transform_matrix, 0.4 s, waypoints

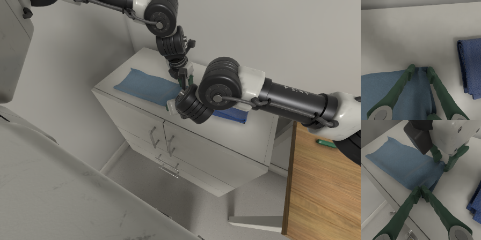R 549 231 827, 45 50 -74, 74 -67 0, 1. L 676 243 819, 34 -8 -94, -27 -96 -1, 35. Camera 221 33 1275, 50 26 -83, 47 -88 0
right matrix: 0.500 0.739 0.451 0.549 0.546 -0.673 0.499 0.231 0.672 -0.004 -0.740 0.827; gripper: 0.001
left matrix: 0.903 -0.266 0.336 0.676 -0.255 -0.964 -0.079 0.243 0.345 -0.014 -0.939 0.819; gripper: 0.035

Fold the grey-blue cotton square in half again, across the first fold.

right matrix: 0.500 0.740 0.451 0.550 0.546 -0.673 0.499 0.231 0.672 -0.004 -0.740 0.827; gripper: 0.004
left matrix: 0.904 -0.266 0.334 0.677 -0.256 -0.964 -0.075 0.248 0.342 -0.018 -0.939 0.814; gripper: 0.020
